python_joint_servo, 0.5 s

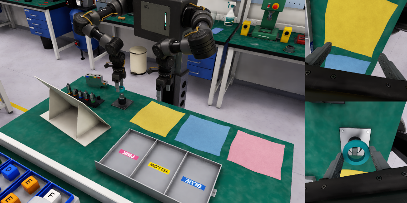R joints 84 8 -113 111 -70 -14 77, 393 -74 122, 0 0 -100, -91 -42 0, 61. L joints 94 34 -117 137 -70 -16 109, 351 236 182, 0 0 -100, -98 -18 0, 110. Torso joints 888. Base. Camera 1250 853 924, -64 -49 -59, -62 79 1
right.servo_j([1.466, 0.137, -1.973, 1.937, -1.219, -0.239, 1.341])
right.gripper.move(0.061)
left.servo_j([1.632, 0.601, -2.041, 2.392, -1.222, -0.278, 1.906])
left.gripper.move(0.110)
torso.move(0.888)
base.move(0.000, 0.000, 0.000)

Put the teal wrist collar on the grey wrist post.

right.servo_j([1.412, 0.101, -1.990, 1.854, -1.194, -0.271, 1.299])
right.gripper.move(0.055)
left.servo_j([1.632, 0.604, -2.041, 2.391, -1.222, -0.279, 1.903])
